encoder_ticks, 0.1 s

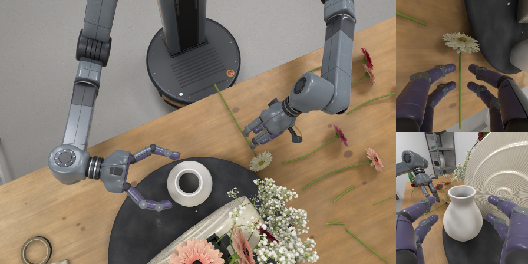R joints 16 33 20 80 -82 85 -161, 685 -366 214, 53 81 -24, 84 -54 0, 112, tips 22 -66 176, 22 65 176, -22 65 176, -22 -65 176. L joints 52 25 -51 81 -111 78 -48, 665 -59 68, 12 -47 -88, 0 -88 47, 26, tips 22 22 176, 22 -22 176, -22 -22 176, -22 22 176. Torso joints 688. Camera 740 -307 1000, -18 8 -98, 41 91 0
2228,2418,2272,2958,1114,3012,211,112,22,-66,176,22,65,176,-22,65,176,-22,-65,176,2642,2336,1469,2974,791,2940,1497,26,22,22,176,22,-22,176,-22,-22,176,-22,22,176,688

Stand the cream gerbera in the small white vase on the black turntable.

2241,2395,2253,2960,1090,2993,215,112,22,-66,176,22,66,176,-22,66,176,-22,-66,176,2626,2325,1464,2956,787,2911,1485,26,22,23,176,22,-22,176,-22,-22,176,-22,22,176,687
